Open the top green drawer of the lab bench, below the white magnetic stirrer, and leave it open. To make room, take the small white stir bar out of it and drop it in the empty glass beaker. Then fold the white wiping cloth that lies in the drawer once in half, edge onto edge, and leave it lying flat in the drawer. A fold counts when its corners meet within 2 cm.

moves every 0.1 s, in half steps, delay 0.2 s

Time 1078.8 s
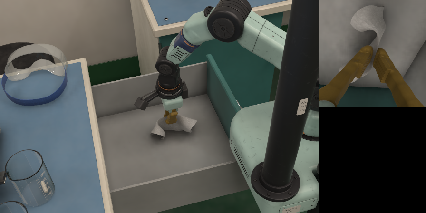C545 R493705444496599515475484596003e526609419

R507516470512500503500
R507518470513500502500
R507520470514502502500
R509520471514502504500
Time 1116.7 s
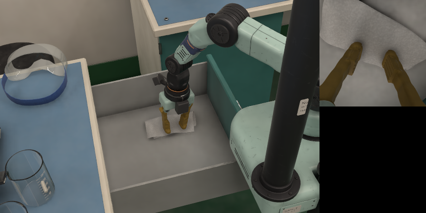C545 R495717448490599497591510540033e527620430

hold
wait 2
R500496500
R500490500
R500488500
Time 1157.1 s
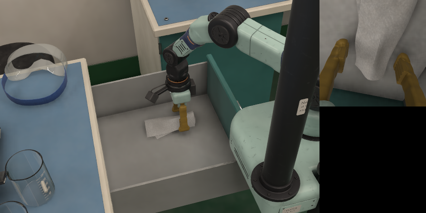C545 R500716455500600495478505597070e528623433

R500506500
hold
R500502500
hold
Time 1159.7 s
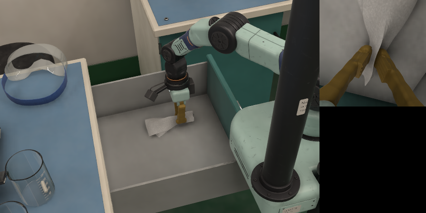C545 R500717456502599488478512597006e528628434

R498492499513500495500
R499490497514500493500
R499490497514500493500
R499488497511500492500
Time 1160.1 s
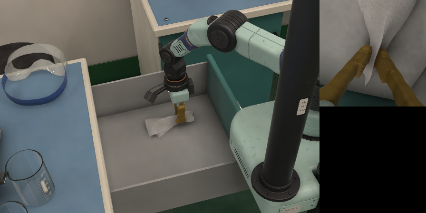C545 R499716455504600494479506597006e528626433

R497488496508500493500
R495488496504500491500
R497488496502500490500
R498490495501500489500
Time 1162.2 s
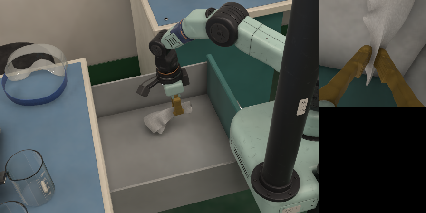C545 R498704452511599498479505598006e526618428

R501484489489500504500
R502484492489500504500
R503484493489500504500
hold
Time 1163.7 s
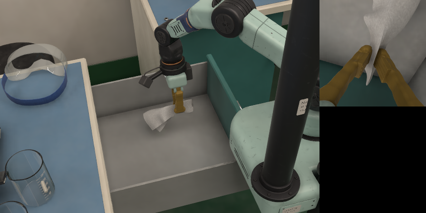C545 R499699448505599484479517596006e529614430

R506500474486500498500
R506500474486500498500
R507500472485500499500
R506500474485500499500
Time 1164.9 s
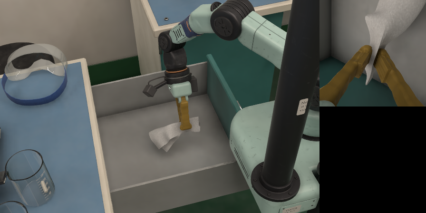C545 R503700431508589455481545587005e529617431

R505504476483500499500
R508506475484500497500
R508504475484500497500
R508504473484500497500
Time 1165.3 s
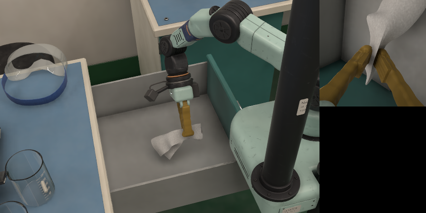C545 R504701425510583445482555581005e529619431

R508504473484500497500
R509506471484500497500
R508506475483500499500
R508504475483500499500
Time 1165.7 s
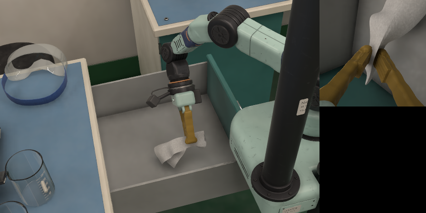C545 R506702420512576436483565575005e528623432

R509504476484502497500
R508502475484500497500
R507504477484500497500
R505504476484500497500
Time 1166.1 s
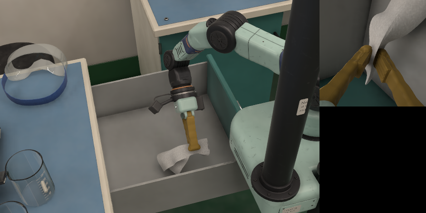C545 R507703414513568428485573566005e527626433

R503502484
hold
hold
hold
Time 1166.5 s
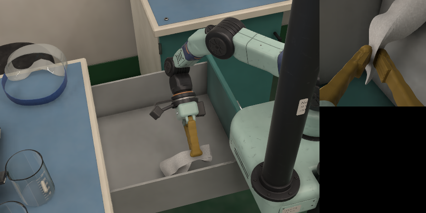C545 R508703410514561422486579560005e527631433

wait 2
R501502494494500499500
R503502488489500499500
R502502486487500498500
R502504486488500497500
R502504486488500497500
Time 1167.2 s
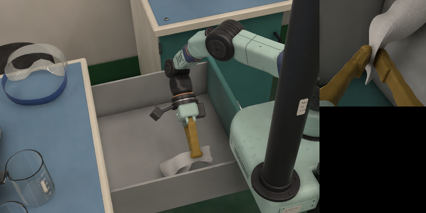C545 R508704409514558420487581557005e527632433

R504502486487500498500
R502502486487500498500
R503502484487500498500
R502502486487500498500
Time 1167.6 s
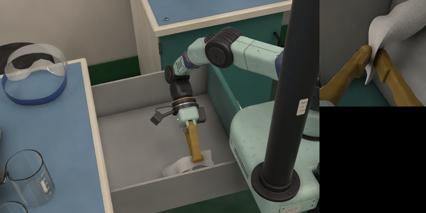C545 R509704406515551415488586550005e527637433

R502504487490500498500
R502504492492500498500
R502506496
R500508500497500501500
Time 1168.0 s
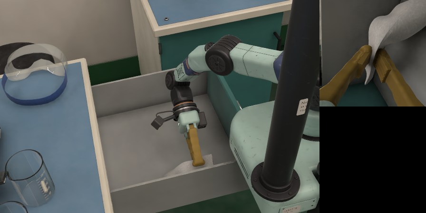C545 R509705403516543411490590542005e527643432

R500512500498500499500
R499512502
R499510502
R498512504502500501500
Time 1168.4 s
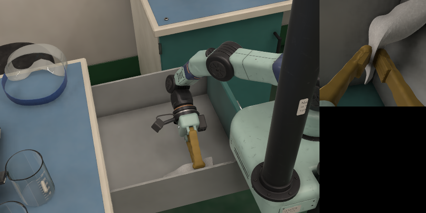C545 R509707403517541410490591540005e527647432

R499512506
R498512508504500502500
R498512510506500501500
R497512512506500501500
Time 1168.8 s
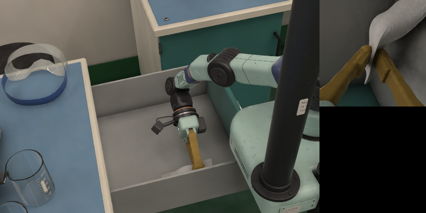C545 R509709403517541410490591540005e528650432

R498512513506500501500
R498510513506500501500
R498510514506500501500
R498510514508500502500
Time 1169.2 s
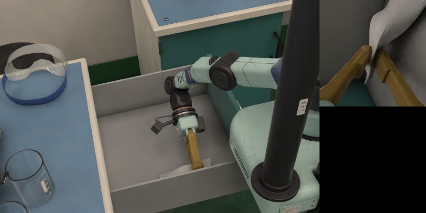C545 R509712406517545412489589544005e529653431

R498510513508500502500
hold
R499502502
hold
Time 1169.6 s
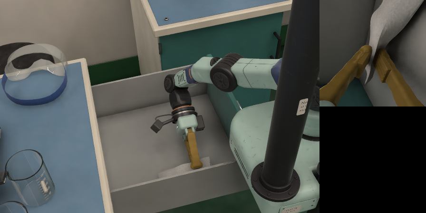C545 R508714408516550415488587548005e529654432

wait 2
R499502502502500501500
R500504504
R499506506502500501500
R501504507504502502500
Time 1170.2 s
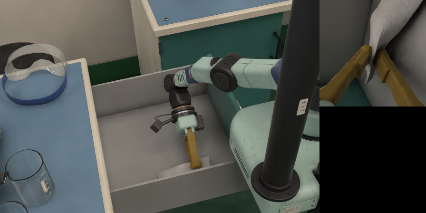C545 R508714409516551415488586549005e529654432

R502502505
R500502504502500501500
hold
hold
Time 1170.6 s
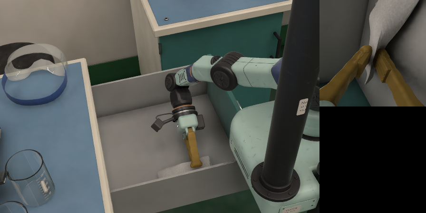C545 R508715410515552416488585551005e530653432

hold
R500492500
R500482500
R500478500
R503478499
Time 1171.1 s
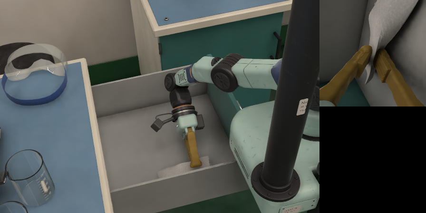C545 R508715410515552416488585551005e530654432

R501478498
R499476497501498498500
R499474497
R499472497
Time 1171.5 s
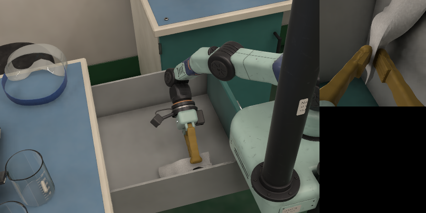C545 R508710410515553416488585551005e528646433

R498472499
R498470499
R499472497
R497474496499500502500
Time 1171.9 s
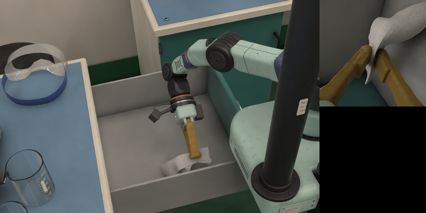C545 R507705410516553417488585552005e527640433

R495476497498500504500
R493478497499500506500
R491480496499500511500
R489484495498500514500
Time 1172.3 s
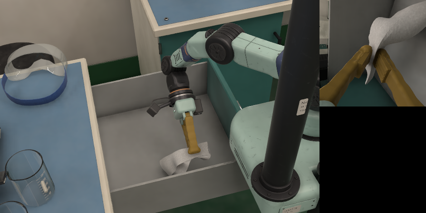C545 R507699409515553417487585552005e527634433

R488488497496498518500
R486490496497498521500
R486490493499500521500
R482492491499500521500
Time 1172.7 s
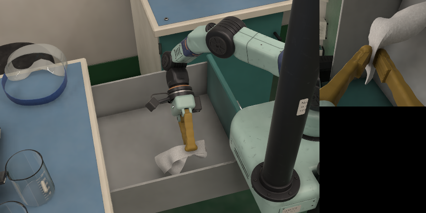C545 R504696408510553416478584550005e527630433

R482494491499500521500
R481494493498500523500
R483492494498500523500
R485490495498498523500
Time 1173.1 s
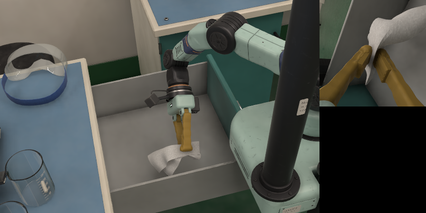C545 R501694407503553415465580549005e527627433

R483490494499498521500
R483492494499500521500
R483492494498500523500
R483492494498500523500
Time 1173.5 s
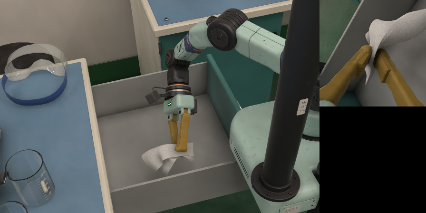C545 R497692405495552415452574548005e527625432

R483494494498500523500
R484494492499500521500
R484492492499500521500
R484494492498500523500
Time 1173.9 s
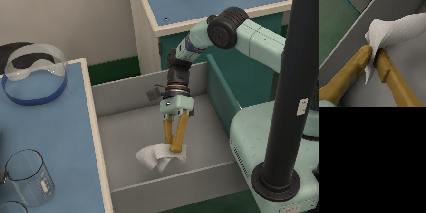C545 R493691404486549414440565547005e528624432

R484496492498498523500
R484498492499498521500
R484500492499500521500
R486502491498500523500
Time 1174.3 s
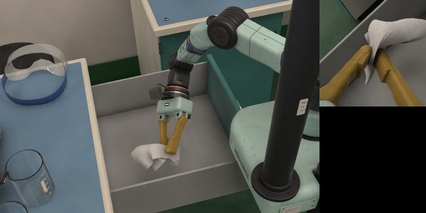C545 R490690402479545413430555545005e528624432

R486500491498500523500
R485500490498500523500
R485502490499500521500
R485502490499500521500
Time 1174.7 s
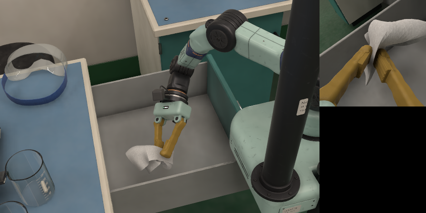C545 R486690400473540412422544544005e527625432

R484502492498500523500
R484504492498498523500
R485504490499498521500
R486502491499500521500
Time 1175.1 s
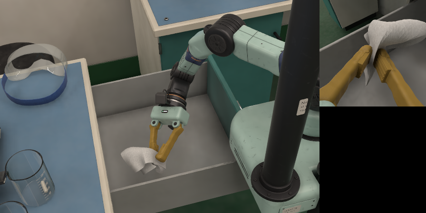C545 R483690398467534412415531543005e526628432

R486500491498500523500
R486500491500500524500
R486500491500500522500
R487500490499500521500
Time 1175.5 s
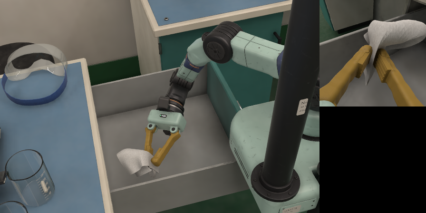C545 R480691396464527411411518542005e525632431

R485502489498500523500
R485502489499500521500
R492500494498500513500
hold
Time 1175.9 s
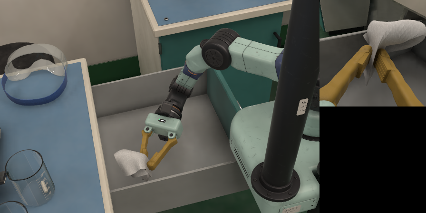C545 R477691394460520410409503541005e524636430

hold
hold
hold
hold
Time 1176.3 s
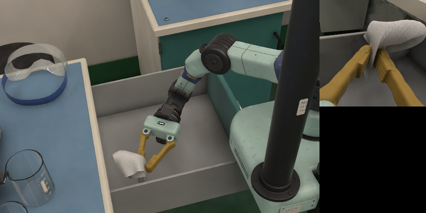C545 R476691393459517410409498541005e524638429

hold
hold
R502498501494502488500
R503498504489504477500
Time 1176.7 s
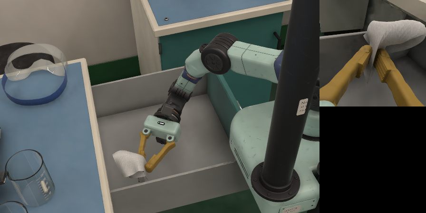C545 R476691393459517410409498541005e524638429

R505498504487506472500
R505498504485506471500
R505498504485506471500
R503498504485506471500
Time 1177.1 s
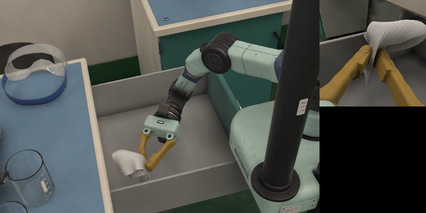C545 R476691394459517410411513543005e524638430

R504498502488504470500
R504498502488504470500
R504498502485506471500
R504498502485506471500
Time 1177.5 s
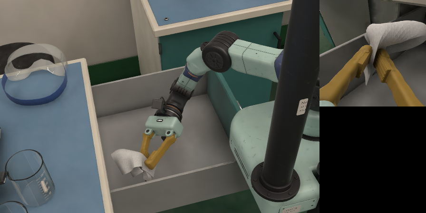C545 R477690395459517410418536544005e525637430

R504498502487506472500
R503498504487506472500
R503498504485506471500
R503498504485506471500
